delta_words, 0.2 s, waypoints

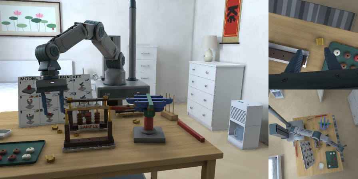R -307 253 822, 12 98 -18, -86 1 -51, 50. Base. Camera 1217, 0 20 98, 100 -1 0

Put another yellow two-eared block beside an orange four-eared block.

R left 18 down 49 near 11 tipnear 1 close 4 B500500500
